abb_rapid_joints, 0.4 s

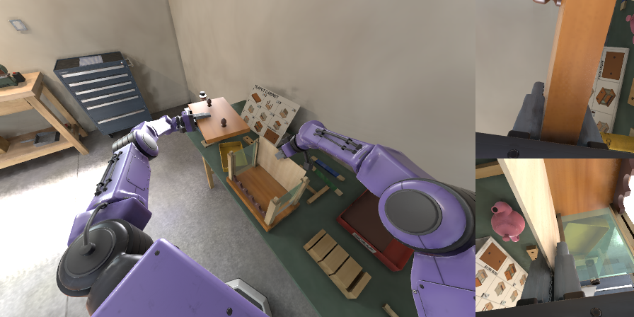R joints 115 -17 27 50 16 -48 -30, 637 122 246, 21 45 -87, -90 43 0, 8. L joints 93 50 20 32 99 -98 2, 657 519 297, 73 -68 0, 0 0 -100, 27. Torso joints 833. Base. Camera 121 41 749, 59 34 -73, 50 -87 0
T_ROB_R: MoveAbsJ [115.0,-17.5,26.9,50.5,15.6,-48.2,-30.3], vmax, fine, tool0;
T_ROB_R: g_MoveTo 8.1;
T_ROB_L: MoveAbsJ [92.7,50.1,19.9,31.7,99.5,-97.6,1.8], vmax, fine, tool0;
T_ROB_L: g_MoveTo 26.6;
Set_torso [833.0];
Set_base [0.0,0.0,0.0];

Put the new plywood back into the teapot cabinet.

T_ROB_R: MoveAbsJ [109.9,-17.0,27.9,49.9,10.4,-43.9,-31.3], vmax, fine, tool0;
T_ROB_R: g_MoveTo 0.0;
T_ROB_L: MoveAbsJ [93.7,50.6,19.9,33.3,99.5,-97.6,0.9], vmax, fine, tool0;
T_ROB_L: g_MoveTo 0.0;
